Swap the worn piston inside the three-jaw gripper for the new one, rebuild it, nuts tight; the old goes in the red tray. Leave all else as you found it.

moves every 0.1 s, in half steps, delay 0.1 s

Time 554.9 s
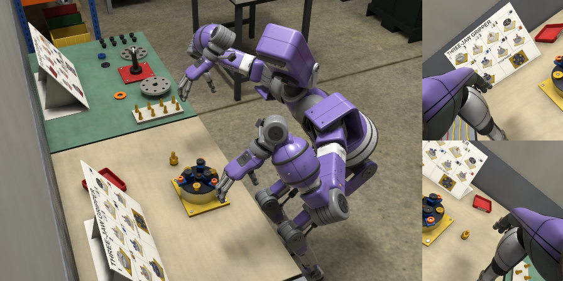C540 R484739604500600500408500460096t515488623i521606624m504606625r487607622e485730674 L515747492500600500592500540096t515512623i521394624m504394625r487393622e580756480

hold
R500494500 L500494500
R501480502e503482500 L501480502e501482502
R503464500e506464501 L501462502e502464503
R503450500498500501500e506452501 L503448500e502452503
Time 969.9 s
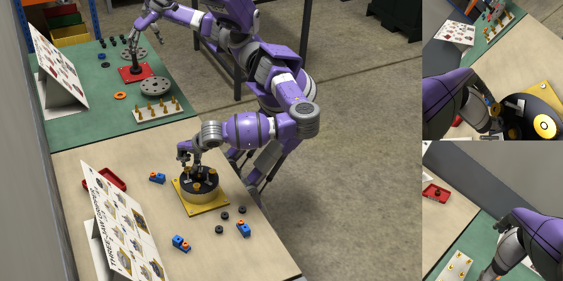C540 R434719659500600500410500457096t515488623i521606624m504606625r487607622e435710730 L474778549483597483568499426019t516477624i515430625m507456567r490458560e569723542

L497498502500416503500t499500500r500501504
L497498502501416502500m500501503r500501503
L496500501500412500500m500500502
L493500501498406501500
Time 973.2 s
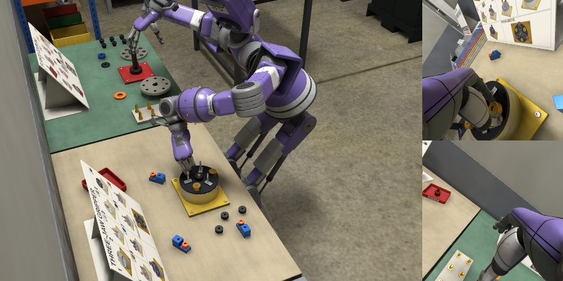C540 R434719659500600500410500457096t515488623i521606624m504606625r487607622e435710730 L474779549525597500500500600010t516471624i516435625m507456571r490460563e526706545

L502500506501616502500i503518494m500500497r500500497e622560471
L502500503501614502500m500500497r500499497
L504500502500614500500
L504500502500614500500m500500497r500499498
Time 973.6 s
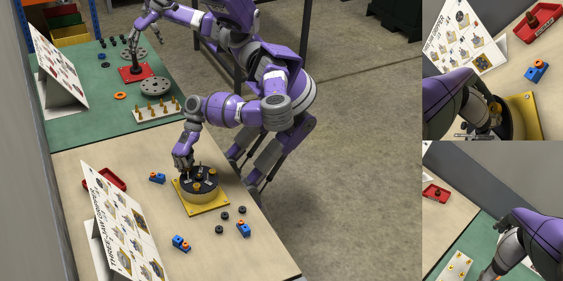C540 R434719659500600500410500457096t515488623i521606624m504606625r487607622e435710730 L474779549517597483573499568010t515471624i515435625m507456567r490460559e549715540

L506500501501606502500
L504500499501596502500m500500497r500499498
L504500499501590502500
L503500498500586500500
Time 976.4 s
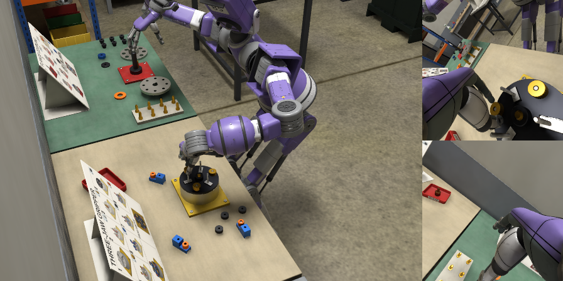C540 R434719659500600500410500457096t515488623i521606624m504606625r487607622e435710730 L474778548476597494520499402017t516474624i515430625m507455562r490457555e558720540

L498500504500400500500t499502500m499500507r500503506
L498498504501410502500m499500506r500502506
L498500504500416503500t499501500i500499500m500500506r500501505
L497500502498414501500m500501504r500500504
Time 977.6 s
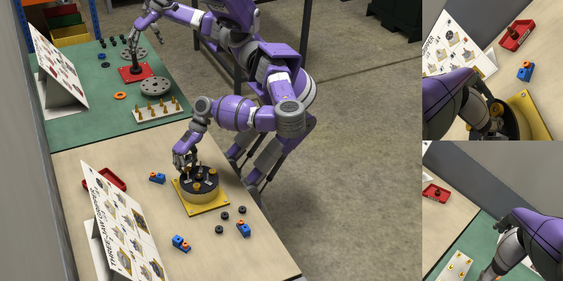C540 R434719659500600500410500457096t515488623i521606624m504606625r487607622e435710730 L474778549515597482577499563020t515477624i515429625m506456574r490460566e553719540

L499500496499384498500
L501500494499384496500e400476522
L502502496501382494500e405462531
L502500496499382496500e421464532
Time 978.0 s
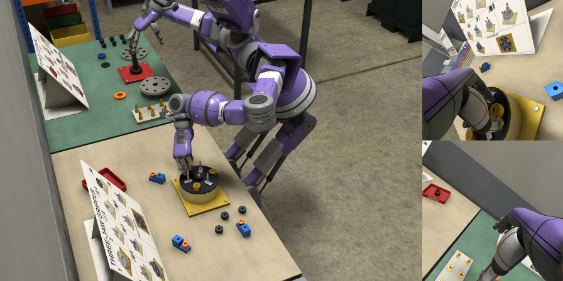C540 R434719659500600500410500457096t515488623i521606624m504606625r487607622e435710730 L474778548523597499507499600020t515477624i515429625m506456574r490460566e531715542

L503504495499384498500e440476527
L503508495499394498500
L502506496500434500500
L501504502502474499500
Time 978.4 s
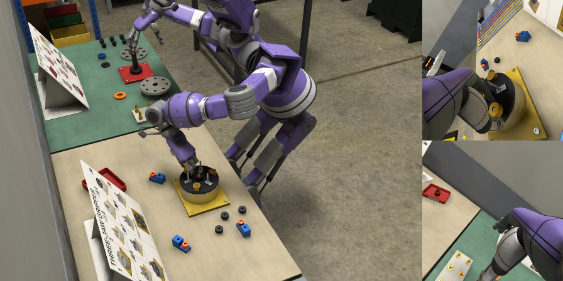C540 R434719659500600500410500457096t515488623i521606624m504606625r487607622e435710730 L474779548518597516433500575020t515477624i515429625m506456574r490460566e518710547

hold
hold
hold
Li500499500
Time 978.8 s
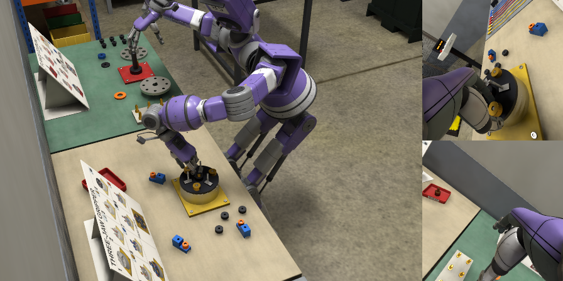C540 R434719659500600500410500457096t515488623i521606624m504606625r487607622e435710731 L474779548516597519425500566020t515477624i515429625m506456574r490460566e517711547

L500500500500502500500t500496500i500504500
L500500500500504500500
L499500498500508500500t500496500
L499500498500510500500t500496500i500504500
L500500500500512500500i500504500e500488503
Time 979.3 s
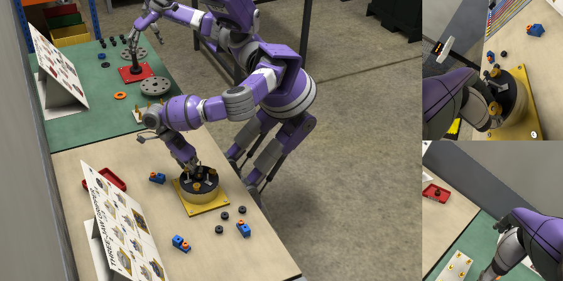C540 R434719659500600500410500457096t515488623i521606624m504606625r487607622e435710731 L474779548517597518428500569014t515473624i515432625m506456574r490460566e517711547

L500500500500522500500t500501500i500502500
L500500503500558500500t500493498i501506498
L498500504500592500500t501485496i502514496m500500497r500500497
L499500506500612500500t502479493i503519493e547486486
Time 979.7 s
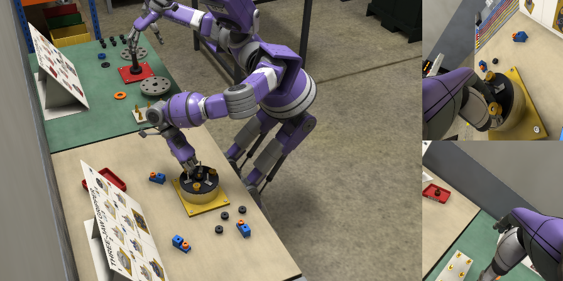C540 R434719659500600500410500457096t515488623i521606624m504606625r487607622e435710730 L474779548522597512451500587012t516472624i515434625m506456574r490460565e519709547

L498498504500614500500t501480494m500500497r500500497
L499498506501616502500t501480494i503519494m500500497r500500497
L501500507501614502500m500500497e603534470
L502500506501616502500m500500497r500500497
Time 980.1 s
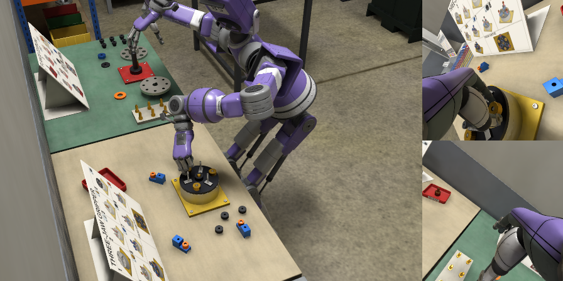C540 R434719659500600500410500457096t515488623i521606624m504606625r487607622e435710730 L474779549524597493530499595010t515471624i516435625m506456569r490460561e531707544

L501500504500614500500i503520493m500500497r500499497e630558482
L502498503500618500500
L504500502500614500500m500500497r500499498
L504500502501606502500
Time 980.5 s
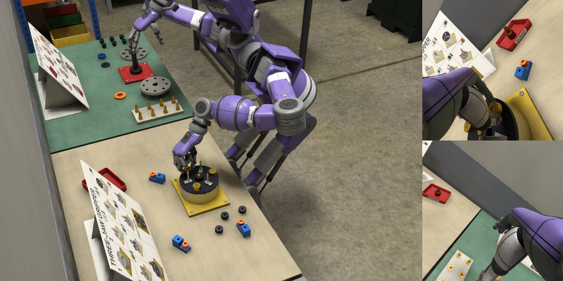C540 R434719659500600500410500457096t515488623i521606624m504606625r487607622e435710730 L474779549512597478590499543010t515471624i516435625m506456566r490459558e556718540

L504500502501596502500m500499497r500499498
L504500499500590500500
L504500499500586500500
L503500498500584500500
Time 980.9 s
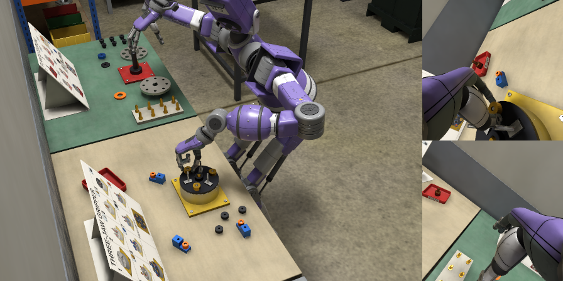C540 R434719659500600500410500457096t515488623i521606624m504606625r487607622e435710730 L474779549495597476597499477011t515471624i516435625m506455563r490458556e572725543

L503500498500584500500
L503500498500588500500
L503502498502592499500
L502502496502602499500
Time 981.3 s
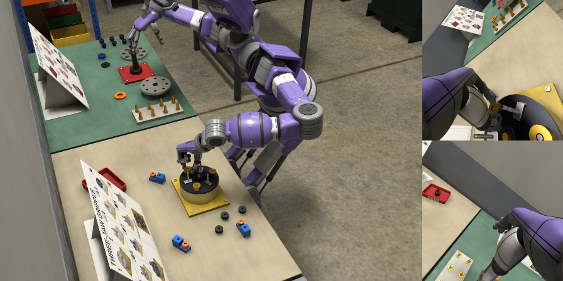C540 R434719659500600500410500457096t515488623i521606624m504606625r487607622e435710730 L474779548482597483567500426011t515470624i516435625m506455563r490458556e571724542

L502502496500612500500e409480485
L502502496500616500500
L499502496499618498500t503480493r499499500e384482495
L499502496498618497500
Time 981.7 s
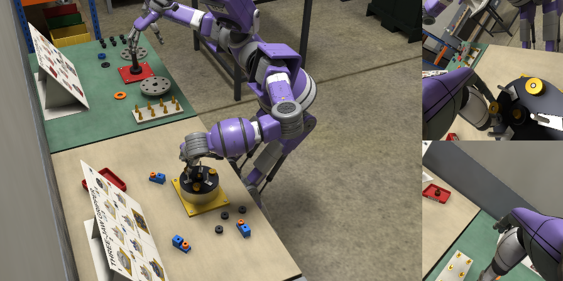C540 R434719659500600500410500457096t515488623i521606624m504606625r487607622e435710730 L474779548474597501496500400011t515471624i516435625m506455563r490458556e555721540

L499500496498610497500e392488511
L500500497500572497500
L502500499498530497500
Lt500484495i501517495
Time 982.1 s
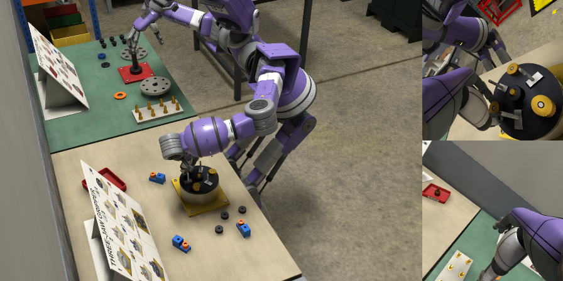C540 R433719659500600500410500457096t515488623i521606624m504606625r487607622e435710730 L474779548480597516439500421011t517470624i516435625m506455563r489457556e535719541

Lt500490497i500510497
Lt500491498i500508498
L500498500500498500500t501497499i501503499
L500498500500492500500t501500500i501500500
L500496500500482500500t501501500i501499500
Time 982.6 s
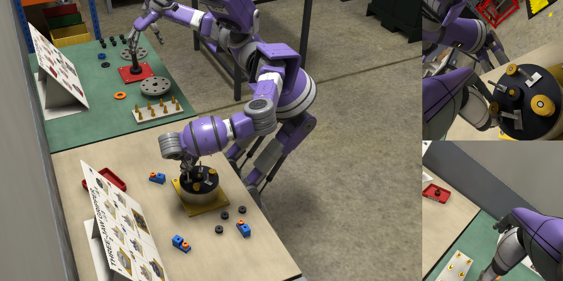C540 R434719659500600500410500457096t515488623i521606624m504606625r487607622e435710730 L474779548480597515439500421012t516472624i515434625m506455563r489457556e534719541

L501494502500466500500t501501500i501499500
L502494503500434500500t501502500i501498500
Re500500500 L502496503500404500500t500503500i500497500e593502493
L502496503500390500500i500498500
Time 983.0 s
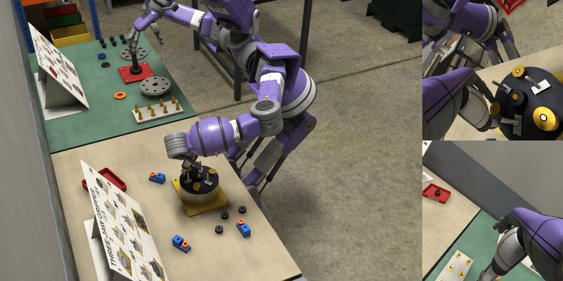C540 R434719659500600500410500457096t515488623i521606624m504606625r487607622e435710730 L474778548478597509461499408015t517474624i516432625m506455563r489457556e541720540

L501498504501388502500t500503500m500501502r500501502
L499500506501388502500t500502500m500501503
L499498506501392502500t499501500i499500500m500501506r500501505
L498498504500400503500t499501500i499499500m500500506r501502506
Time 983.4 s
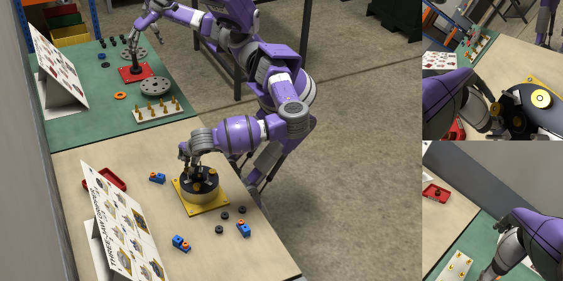C540 R434719659500600500410500457096t515488623i521606624m504606625r487607622e435710730 L474778548478597490537499407019t517477624i516430625m506456564r489458557e562722540

L495498504500408503500m500500506r501502506
L495500504500412503500m500500505r501501505
L495500504500416500500t499500500r500500503
L495498504500416500500
